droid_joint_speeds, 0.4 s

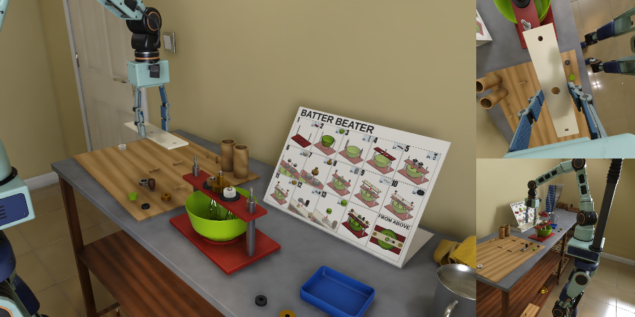R joints 38 20 44 111 -17 56 -71, 460 -4 228, 0 0 -100, -100 7 0, 59. Torso joints 436. Base. Camera -59 -905 559, 63 67 -39, 73 -68 0

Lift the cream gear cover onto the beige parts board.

[-0.58, 0.22, -0.07, 0.04, -0.20, -0.19, 0.63, 0.64, 0.000, 0.000, 0.000, 0.000]
